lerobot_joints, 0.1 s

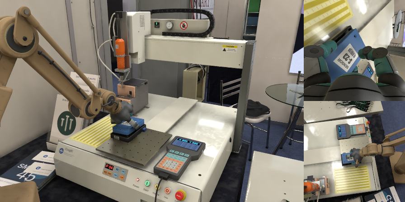R joints -37 34 142 4 44 51, 556 412 110, 55 47 -69, 83 -38 40, 68, tips 0 -54 119, 18 11 112, -51 29 119. Torso joints 178. Camera 324 -603 595, 30 88 -36, 95 -33 -1
{"j1.pos": -37.2, "j2.pos": 34.1, "j3.pos": 142.0, "j4.pos": 3.8, "j5.pos": 43.9, "j6.pos": 50.9, "grip.pos": 51, "thumb_x.pos": 0.0, "thumb_y.pos": -53.8, "thumb_z.pos": 119.0, "index_x.pos": 18.3, "index_y.pos": 10.6, "index_z.pos": 111.9, "middle_x.pos": -50.7, "middle_y.pos": 29.3, "middle_z.pos": 119.3, "t1.pos": 178.0}

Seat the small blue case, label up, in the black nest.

{"j1.pos": -37.4, "j2.pos": 34.7, "j3.pos": 142.2, "j4.pos": 3.5, "j5.pos": 43.9, "j6.pos": 51.3, "grip.pos": 40, "thumb_x.pos": 0.0, "thumb_y.pos": -27.5, "thumb_z.pos": 111.6, "index_x.pos": 17.9, "index_y.pos": 10.9, "index_z.pos": 111.7, "middle_x.pos": -16.2, "middle_y.pos": 9.0, "middle_z.pos": 107.5, "t1.pos": 178.1}
